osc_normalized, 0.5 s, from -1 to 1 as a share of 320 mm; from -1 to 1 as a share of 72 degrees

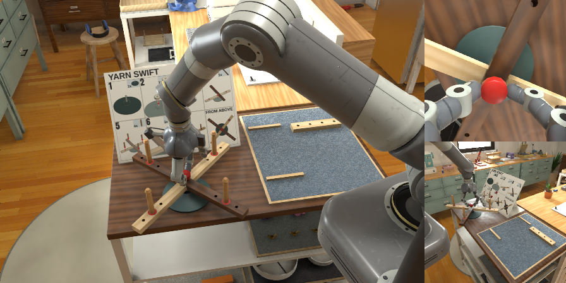R 558 322 93, 3 -1 -100, 81 -59 3, 27, tips 0 -28 175, 30 98 175, 0 23 177, -30 95 177. Base. Camera -243 525 885, 73 -26 -64, -37 -93 -4

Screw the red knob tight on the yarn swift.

[-0.005, -0.001, -0.004, -0.001, 0.003, -0.804, 0.84, 0.000, 0.000, 0.000, 0.000, 0.000, 0.000, 0.000, 0.000, 0.000, 0.000, 0.000, 0.000, 0.000, 0.000, 0.000]
